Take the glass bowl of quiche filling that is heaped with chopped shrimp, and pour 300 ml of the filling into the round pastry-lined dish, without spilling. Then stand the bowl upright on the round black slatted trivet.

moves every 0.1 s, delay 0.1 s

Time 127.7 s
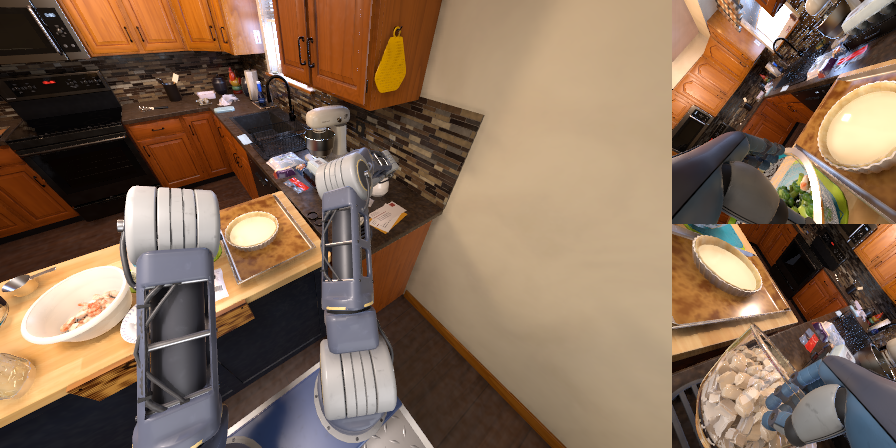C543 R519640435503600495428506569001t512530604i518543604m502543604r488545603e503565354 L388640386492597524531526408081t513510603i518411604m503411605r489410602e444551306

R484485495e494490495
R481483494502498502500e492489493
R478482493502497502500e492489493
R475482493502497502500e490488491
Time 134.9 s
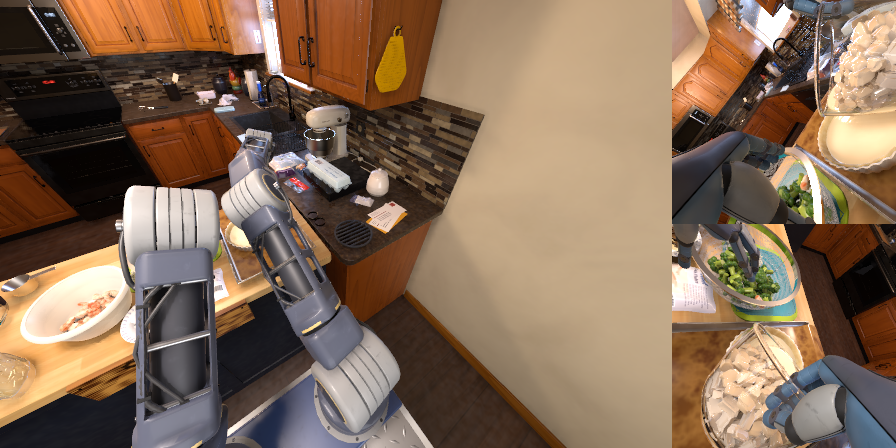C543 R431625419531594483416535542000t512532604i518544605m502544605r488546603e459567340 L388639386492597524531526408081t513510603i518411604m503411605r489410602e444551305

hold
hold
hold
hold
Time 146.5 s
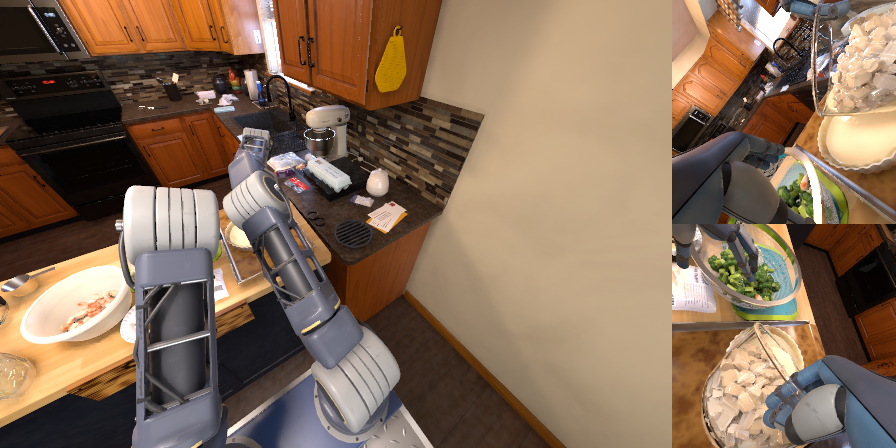C543 R430624420533593482417537541000t512532604i518544605m502544605r488546603e459569341 L388639386492597524531526408081t513510603i518411604m503411605r489410602e444551305

hold
hold
hold
hold
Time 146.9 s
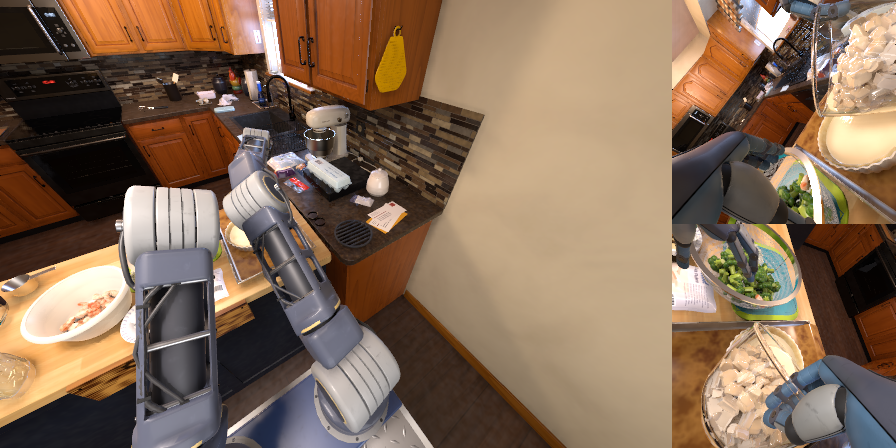C543 R430624419533593482417537541000t512532604i518544605m502544605r488546603e459569341 L388639386492597524531526408081t513510603i518411604m503411605r489410602e444551305

hold
hold
hold
hold
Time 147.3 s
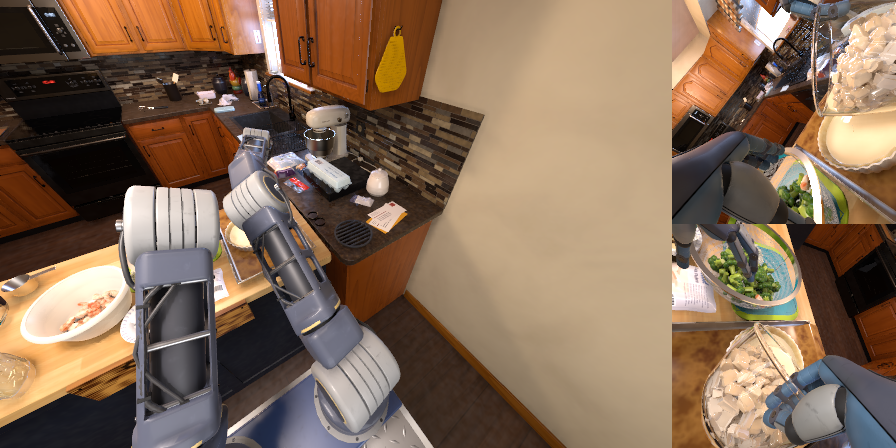C543 R430624420533593482417537541000t512532604i518544605m502544605r488546603e459569341 L388639386492597524531526408081t513510603i518411604m503411605r489410602e444551305

hold
hold
hold
hold
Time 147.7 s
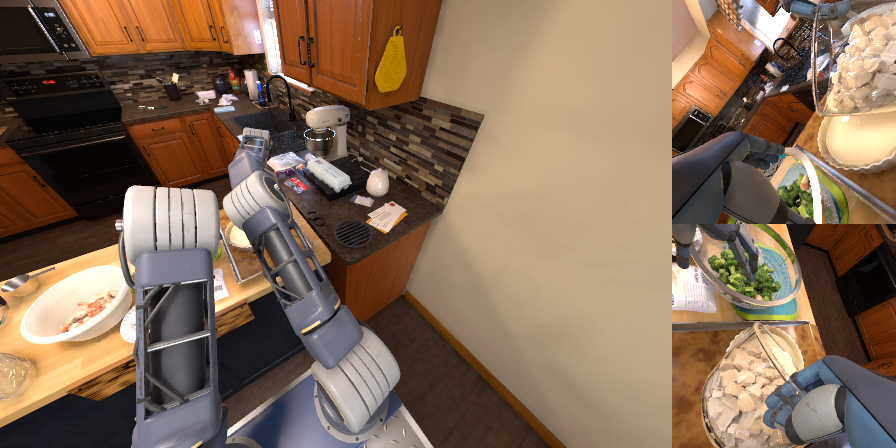C543 R430624419533593482417537541000t512532604i518544605m502544605r488546603e459569341 L388639386492597524531526408081t513510603i518411604m503411605r489410602e444551305

hold
hold
hold
hold
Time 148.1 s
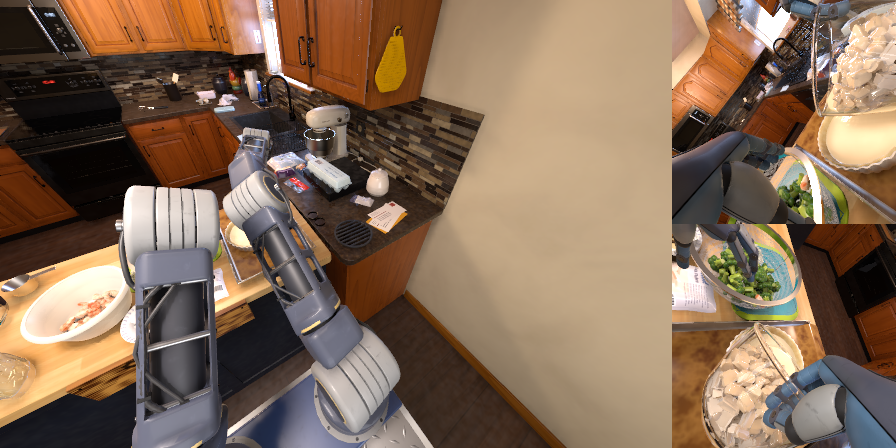C543 R430624420533593482417537541000t512532604i518544605m502544605r488546603e459569341 L388639386492597524531526408081t513510603i518411604m503411605r489410602e444551305

hold
hold
hold
hold
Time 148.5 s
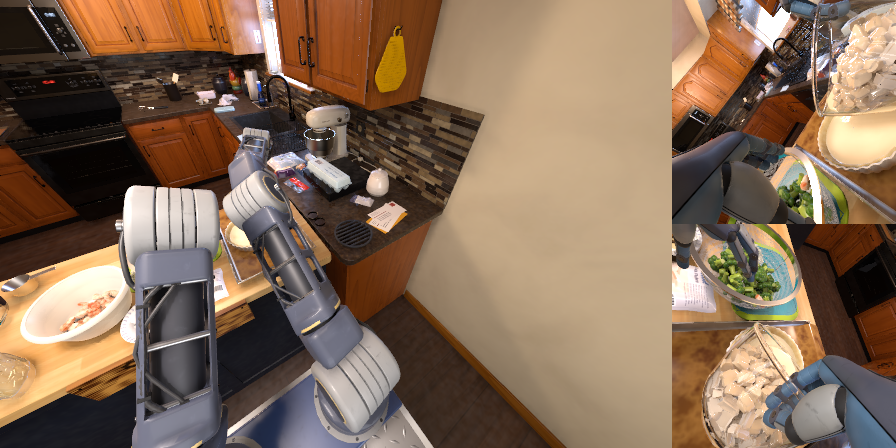C543 R430624420533593482417537541000t512532604i518544605m502544605r488546603e459569341 L388639386492597524531526408081t513510603i518411604m503411605r489410602e444551305

hold
hold
hold
hold
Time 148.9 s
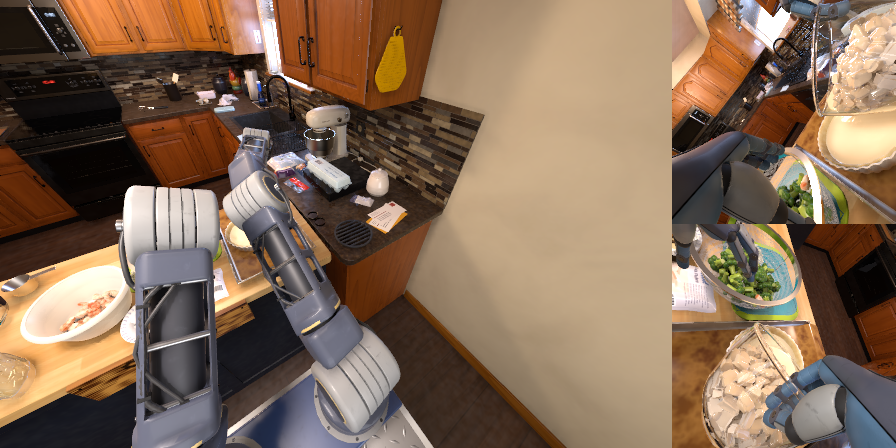C543 R430624420533593482417537541000t512532603i518544605m502544605r488546603e459569341 L388639386492597524531526408081t513510603i518411604m503411605r489410602e444551305

hold
hold
hold
hold
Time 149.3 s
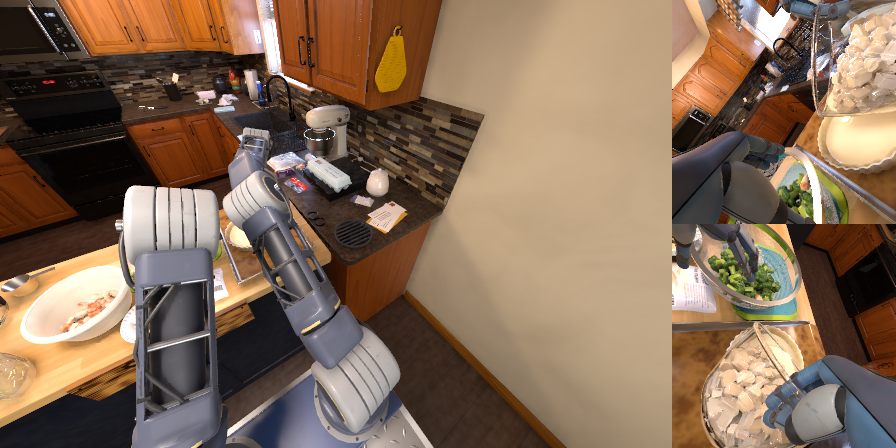C543 R430624419533593482417537541000t512532604i518544605m502544605r488546603e459569341 L388639386492597524531526408081t513510603i518411604m503411605r489410602e444551305

hold
hold
hold
hold
